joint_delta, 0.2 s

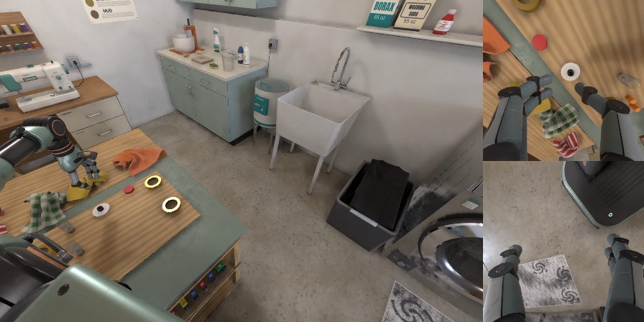R joints -40 8 86 6 -56 -50, 51 -300 640, -18 -4 -98, 61 78 -15, 126, tips 0 -75 146, 12 74 147, -12 74 147. L joints 0 79 59 81 -84 -2, 355 740 1036, 0 0 -100, -87 -49 0, 33, tips 0 26 145, 12 -24 146, -12 -24 147. Torso joints 822. Base. Camera 127 33 1588, 67 26 -69, 37 -93 0

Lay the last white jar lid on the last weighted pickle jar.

R500499501499500500500t500500500i500500500m500500500 L489477483489525486501t500500501i500500501m500500500 B500500500
